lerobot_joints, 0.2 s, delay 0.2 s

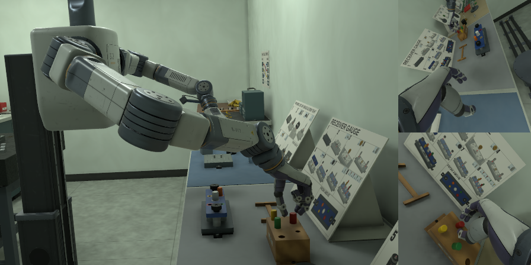R joints 62 47 -86 95 44 -45 44, 591 -189 93, 0 0 -100, 94 34 0, 25, tips 15 27 124, 24 67 125, 7 67 125, -10 40 66, -21 39 60. L joints 77 89 -101 107 119 -46 -66, 410 387 163, 0 0 -100, -43 90 0, 68, tips 15 -5 124, 23 -88 125, 6 -88 125, -10 -40 65, -22 -39 59. Torso joints 839. Base. Camera 394 -1227 475, -3 99 -16, 100 2 -5
{"right_j1.pos": 61.9, "right_j2.pos": 47.5, "right_j3.pos": -86.1, "right_j4.pos": 95.4, "right_j5.pos": 44.0, "right_j6.pos": -45.2, "right_j7.pos": 43.5, "right_grip.pos": 26, "right_thumb_x.pos": 14.9, "right_thumb_y.pos": 27.0, "right_thumb_z.pos": 124.3, "right_index_x.pos": 24.1, "right_index_y.pos": 67.4, "right_index_z.pos": 125.1, "right_middle_x.pos": 6.7, "right_middle_y.pos": 67.0, "right_middle_z.pos": 125.2, "right_ring_x.pos": -9.8, "right_ring_y.pos": 40.1, "right_ring_z.pos": 65.9, "right_little_x.pos": -21.4, "right_little_y.pos": 39.0, "right_little_z.pos": 59.7, "left_j1.pos": 77.5, "left_j2.pos": 89.3, "left_j3.pos": -100.7, "left_j4.pos": 106.8, "left_j5.pos": 119.1, "left_j6.pos": -46.2, "left_j7.pos": -66.4, "left_grip.pos": 71, "left_thumb_x.pos": 15.1, "left_thumb_y.pos": -5.1, "left_thumb_z.pos": 124.2, "left_index_x.pos": 23.4, "left_index_y.pos": -88.2, "left_index_z.pos": 125.5, "left_middle_x.pos": 6.2, "left_middle_y.pos": -88.3, "left_middle_z.pos": 125.1, "left_ring_x.pos": -9.8, "left_ring_y.pos": -39.8, "left_ring_z.pos": 65.5, "left_little_x.pos": -21.5, "left_little_y.pos": -39.2, "left_little_z.pos": 59.5, "t1.pos": 839.4, "forward.pos": 0.0, "left.pos": 0.0, "turn_left.pos": 0.0}

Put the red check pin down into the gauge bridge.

{"right_j1.pos": 60.6, "right_j2.pos": 46.7, "right_j3.pos": -86.1, "right_j4.pos": 93.9, "right_j5.pos": 42.6, "right_j6.pos": -43.9, "right_j7.pos": 43.8, "right_grip.pos": 14, "right_thumb_x.pos": 15.0, "right_thumb_y.pos": 32.0, "right_thumb_z.pos": 124.2, "right_index_x.pos": 24.1, "right_index_y.pos": 61.3, "right_index_z.pos": 125.2, "right_middle_x.pos": 6.7, "right_middle_y.pos": 59.3, "right_middle_z.pos": 125.2, "right_ring_x.pos": -9.9, "right_ring_y.pos": 40.0, "right_ring_z.pos": 65.1, "right_little_x.pos": -21.2, "right_little_y.pos": 39.0, "right_little_z.pos": 59.7, "left_j1.pos": 77.5, "left_j2.pos": 89.3, "left_j3.pos": -100.7, "left_j4.pos": 106.8, "left_j5.pos": 119.1, "left_j6.pos": -46.1, "left_j7.pos": -66.5, "left_grip.pos": 71, "left_thumb_x.pos": 15.0, "left_thumb_y.pos": -5.4, "left_thumb_z.pos": 124.3, "left_index_x.pos": 23.3, "left_index_y.pos": -88.1, "left_index_z.pos": 125.5, "left_middle_x.pos": 6.5, "left_middle_y.pos": -88.8, "left_middle_z.pos": 125.0, "left_ring_x.pos": -9.9, "left_ring_y.pos": -39.6, "left_ring_z.pos": 65.3, "left_little_x.pos": -21.0, "left_little_y.pos": -39.3, "left_little_z.pos": 58.8, "t1.pos": 839.4, "forward.pos": 0.0, "left.pos": 0.0, "turn_left.pos": 0.0}
